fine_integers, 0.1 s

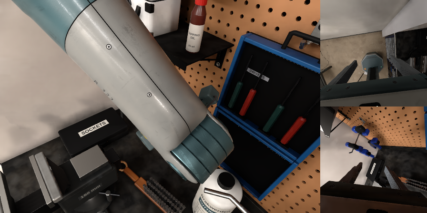R 271 -745 321, 78 -24 -58, -63 -23 -74, 86. L 512 -103 423, 0 0 -100, 0 -100 0, 128. Camera -4 -553 667, 54 -49 -69, -63 -77 5
27102,-74520,32073,-18722,16626,-11668,8604,51216,-10329,42289,-31399,-2,31,12800

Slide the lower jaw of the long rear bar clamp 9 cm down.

29607,-76571,30330,-15076,17886,-13753,8604,51205,-10351,42287,-31407,-3,13,12800
